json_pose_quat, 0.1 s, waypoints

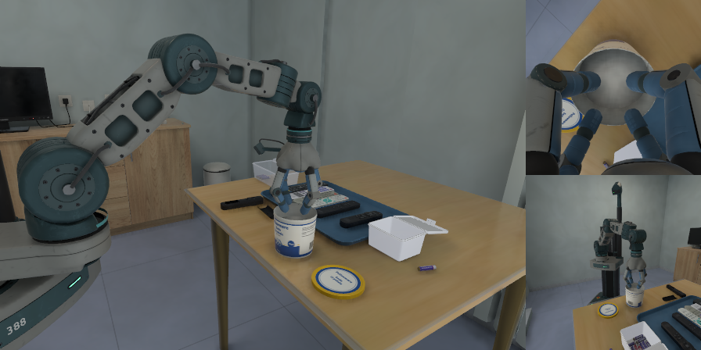R 514 455 129, 0 0 -100, 70 71 0, 46, tips 0 -33 157, 33 0 158, 0 33 157, -33 0 157. Camera 619 -315 443, -23 93 -30, 97 24 1
{"arm": {"position": [0.514, 0.455, 0.129], "rotation": [0.001, -0.378, -0.926, 0.001], "gripper": 0.046, "thumb": [0.000, -0.033, 0.157], "index": [0.033, 0.000, 0.158], "middle": [0.000, 0.033, 0.157], "ring": [-0.033, 0.000, 0.157]}}

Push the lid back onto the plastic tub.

{"arm": {"position": [0.514, 0.455, 0.142], "rotation": [0.001, -0.382, -0.924, 0.001], "thumb": [0.000, -0.033, 0.158], "ring": [-0.033, 0.000, 0.158]}}
